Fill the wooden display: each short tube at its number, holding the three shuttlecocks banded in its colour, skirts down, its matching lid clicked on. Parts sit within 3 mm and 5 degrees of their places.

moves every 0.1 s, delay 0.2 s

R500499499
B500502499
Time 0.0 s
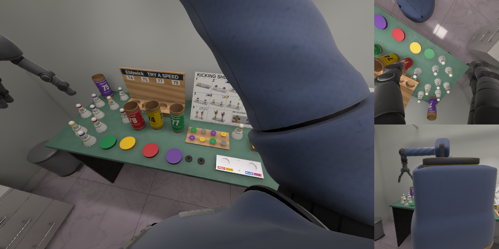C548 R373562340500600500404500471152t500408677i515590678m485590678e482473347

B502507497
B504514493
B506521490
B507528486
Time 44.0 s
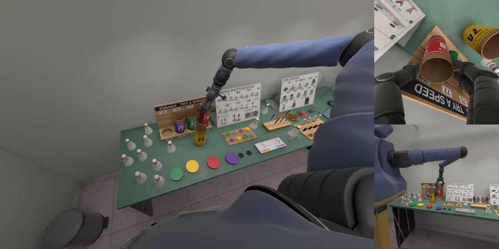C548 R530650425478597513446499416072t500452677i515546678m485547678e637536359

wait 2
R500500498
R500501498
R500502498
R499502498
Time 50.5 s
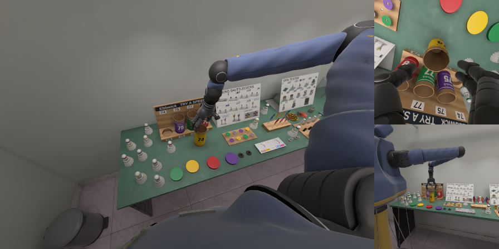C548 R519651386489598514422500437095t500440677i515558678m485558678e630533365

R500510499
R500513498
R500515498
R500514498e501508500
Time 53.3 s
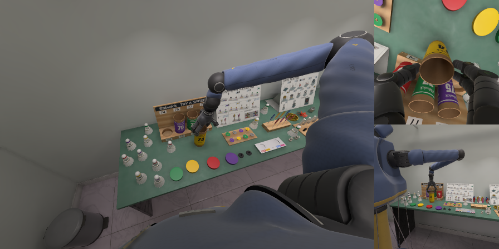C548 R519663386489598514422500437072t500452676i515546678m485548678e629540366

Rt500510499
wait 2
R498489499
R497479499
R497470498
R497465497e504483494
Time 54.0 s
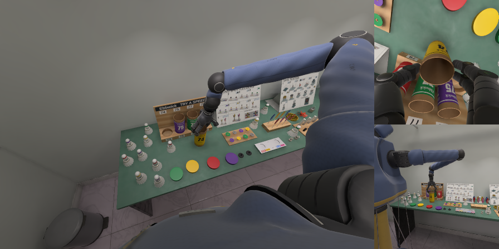C548 R519661386489598514422500437072t500452676i515546678m485547678e629538366

R494456497500498500500e503477494
R489451497500496500500e499475495
R477454497500495500500e487475503
R465463496499495499500e472478513
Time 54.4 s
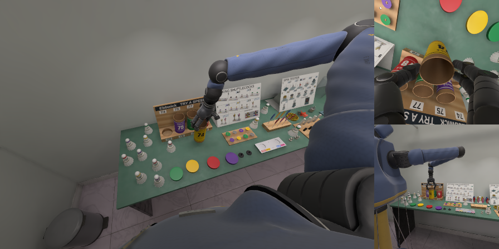C548 R517645385488598514424500435072t500452676i515546678m485547678e629528364

R452472497499495499500e459479521
R445484496499496499500e452485525
R443492496500496500500e449490524
R445495495500495500500e451493522
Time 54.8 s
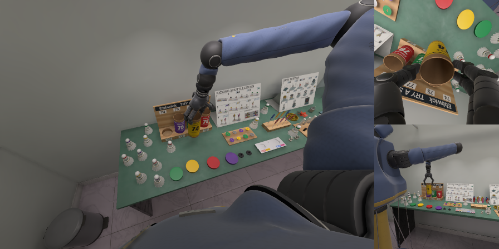C548 R502631384488598512428500430072t500452676i515546678m485547678e613519372

R446497496500495501500e451496519
R444498498500495501500e450498518
R445500507500496501500e452501516
R450502517501497501500e457504513
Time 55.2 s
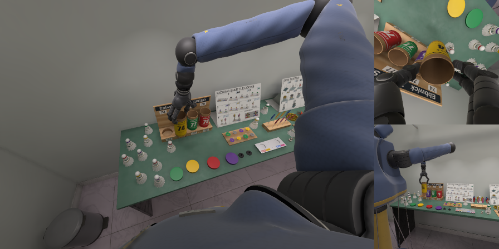C548 R476630384487599511434499425072t500452676i515546678m485547678e590515381

R461506531e469509510
R474511541e480513507
R485517539
R492523528
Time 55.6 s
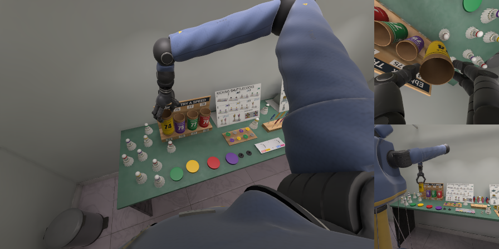C548 R461632393487599511436500423072t500452676i515546678m485547678e575518386

R496525514
R498523505501500500500
R499519500
R500515499
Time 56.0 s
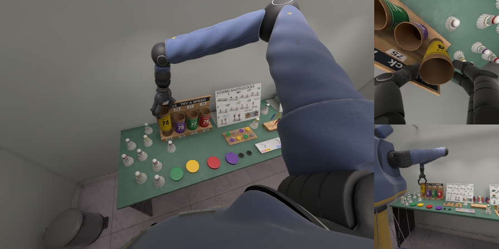C548 R457643403486599510436499423072t500452676i515546678m485547678e571524388

R501512499e501508501
R501509499e501505501
R500507499
R500505499
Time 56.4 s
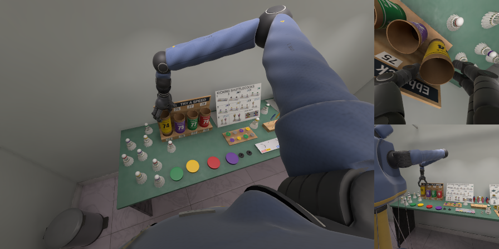C548 R458648404486598511436500423072t500452676i515546678m485547678e571527389

hold
hold
hold
R500499498
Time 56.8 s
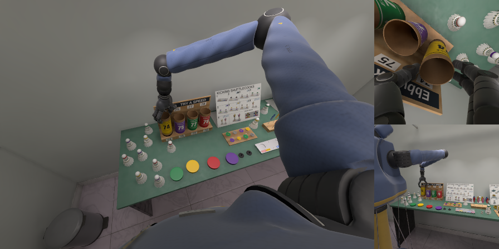C548 R458651404486598511436500423072t500452676i515546678m485547678e571529389

R501500498
R501501497
R501502497
R500503498
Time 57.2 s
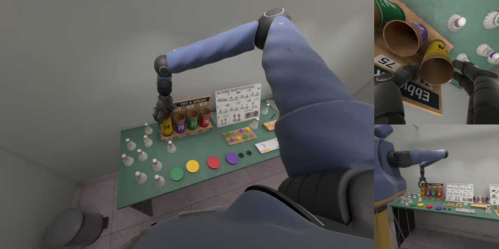C548 R458651403486598511436500423072t500452676i515546678m485547678e571529389

R500504498
R499504498
R499504499
R500498499
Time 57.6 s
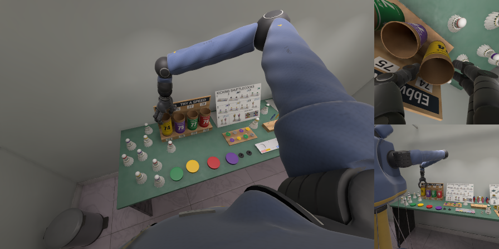C548 R458653403486598511436500423072t500452676i515545678m485547678e571530389

R500498498
hold
R499499499
hold
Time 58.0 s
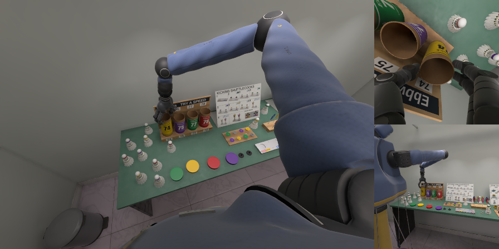C548 R458653403486598511436500423072t500452676i515545678m485547678e571530389

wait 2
R499498499
R498498500
hold
R498499500
R499500499
R499502499
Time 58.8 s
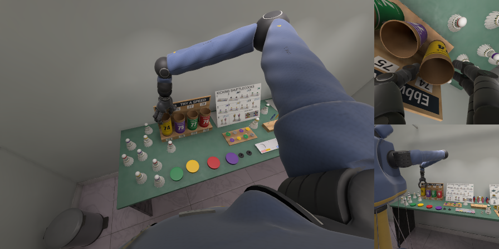C548 R458653404486598511436500423072t500452676i515545678m485547678e571530389

R500503498
R499503498
R499503499
R499504499
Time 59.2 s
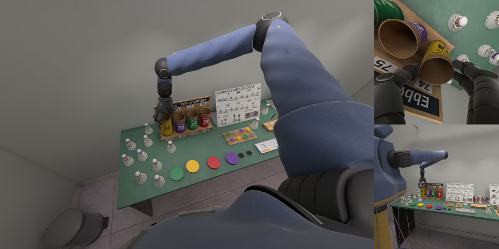C548 R458655403486598511436499423072t500452676i515545678m485547678e570531389

R499504498
R499504498
R499504498
R499504498
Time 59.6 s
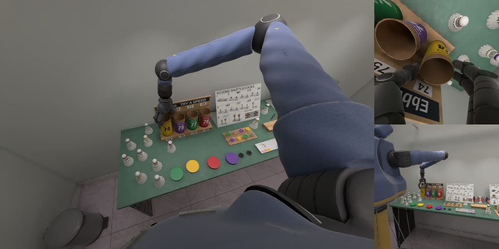C548 R458657404486598511436500423072t500452676i515545678m485547678e570533390

R499504498
R499504499
R500504499
R500503498
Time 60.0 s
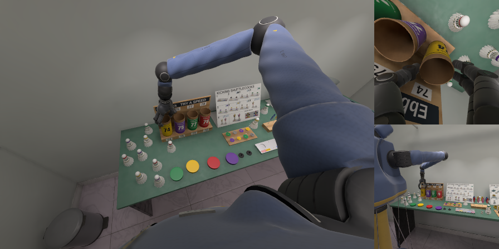C548 R458659403486598511436500423072t500452676i515545678m485547678e570535390

R500503498
R499503498
hold
R499498499
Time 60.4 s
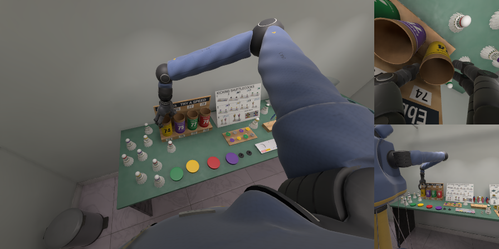C548 R458661403486598511436500423072t500452676i515545678m485547678e570536390

hold
hold
hold
R500499498
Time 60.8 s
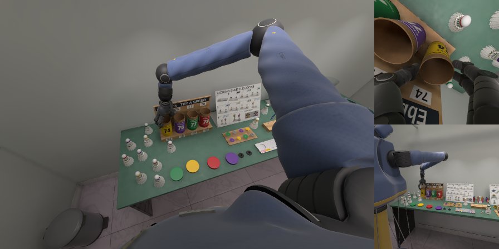C548 R458660403486598511436500423072t500452676i515545678m485547678e570536390

hold
Rt500505500i500496500m500496500
R499499499t500499500i500499500m500499500
Rt500499500i500502500m500502500
Rt500498500i500503500m500503500
Rt500497500i500504500m500504500
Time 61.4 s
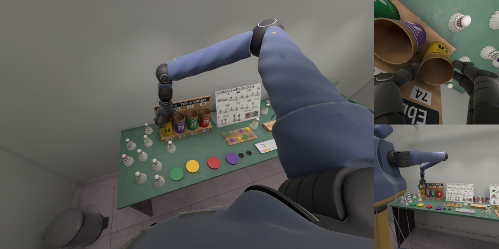C548 R458660403486598511436500423076t500450676i515547678m485549678e570536390

Rt500495500i500506500m500505500
Rm500503500
Rt500498500
hold
hold
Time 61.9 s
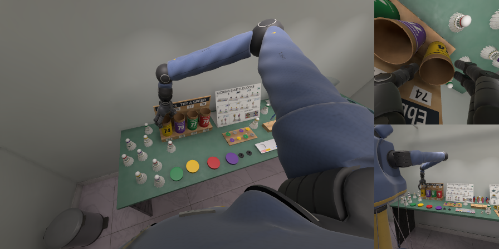C548 R458661403486598511436500423084t500446676i515553678m485553678e570536390

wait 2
R500491498
R500482498
R499474498
R495471497500501500500
R483473492498506499500e482486500
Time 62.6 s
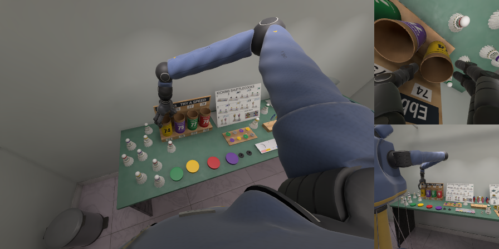C548 R458656403486598511436499423084t500446676i515553678m485553678e571533389

R468479485497511497500t500504500i500496500m500496500e462488503
R459487479496515496500t500512500i500488500m500488500e449494504
R456495475496517496500t500512500i500488500m500488500e446501503
R456499475496518497500t500512500i500488500m500488500e443495499
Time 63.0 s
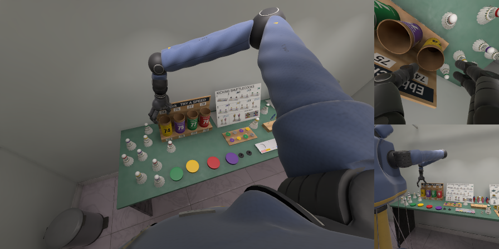C548 R447646398490599509426499433077t500449677i515549678m485549678e558528390

R457502476495518497500t500501500i500499500m500499500e441490496
R459511480495518497500t500504500i500497500m500496500e444502496
R462523483496517497500t500505500i500495500m500495500
R475537489497514497500t500505500i500495500m500495500
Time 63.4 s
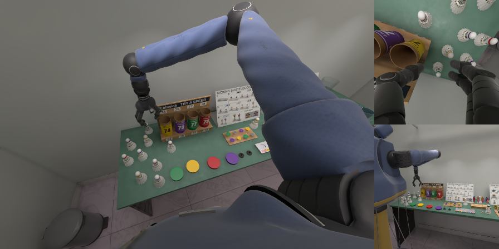C548 R429648389496600504411499455060t500458677i515541678m485540678e534525390

R486543493497511498500t500504500i500495500m500496500
R494545495t500504499m500497499e486534502
R496539497500502501500t500501500i500499500m500499500e491527501
R497532497
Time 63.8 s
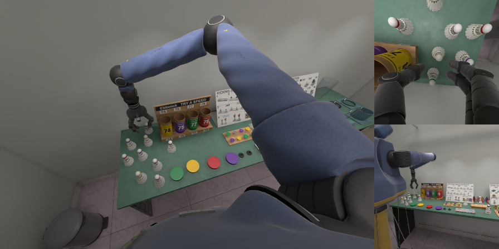C548 R422665386501600499405500470049t500464677i515535678m485535678e523539390

R499526497
R499520498
R499517499
R500512500
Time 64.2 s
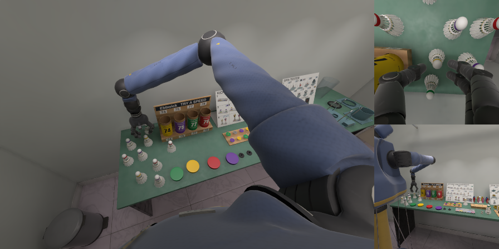C548 R422677385500600500404500471048t500464677i515535678m485535678e520546390

R500510499
R500507499
R499505499
R499502499
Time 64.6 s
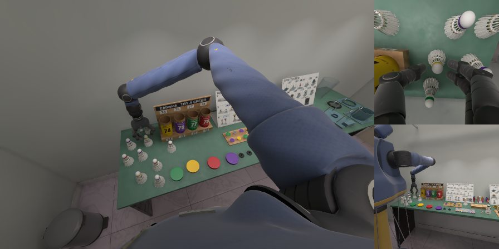C548 R422682385500600500404500471048t500464677i515535678m485535678e520550390

hold
hold
Rt500504500i500496500m500496500
Rt500505500i500495500m500495500
Rt500505500m500495500
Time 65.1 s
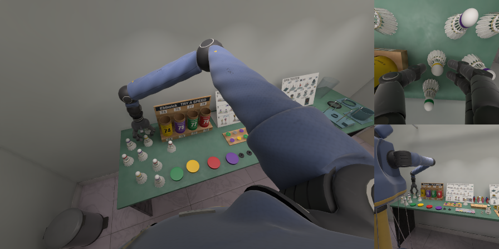C548 R422683386499600500404499471048t500464677i515535678m485535678e520551390

Rt500505500i500495500m500495500
Rt500505500i500495500m500495500
Rt500505500i500495500m500495500
Rt500505500i500495500m500495500
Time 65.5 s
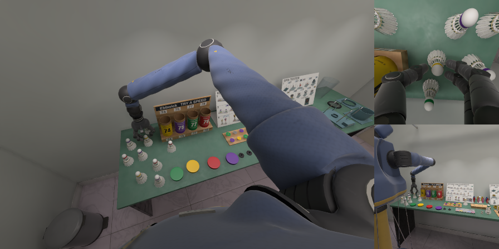C548 R422683386499600500404499471034t500471677i515528678m485528678e520551390

Rt500505500i500495500m500495500
Rt500505500i500495500m500495500
Rt500505500i500495500m500495500
Rt500505500i500495500m500495500
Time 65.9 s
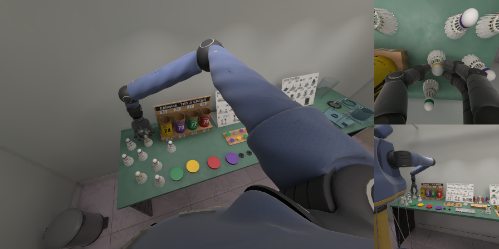C548 R422683386499600500404499471024t500476676i515523678m485523678e520551390

Rt500499500i500499500m500499500
Rt500503499i500498499m500498499
Rt500505498i500497499m500497499
Rt500506498
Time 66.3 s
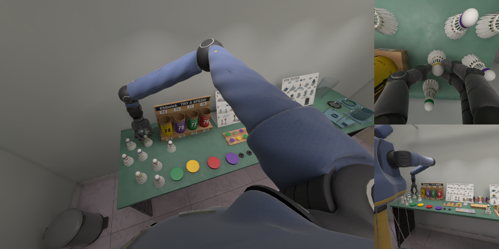C548 R422683386499600500404499471020t500478677i515520678m485520678e520551390

Rt500506498m500496499
Ri500496499
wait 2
R500491499
R501481499e502487500
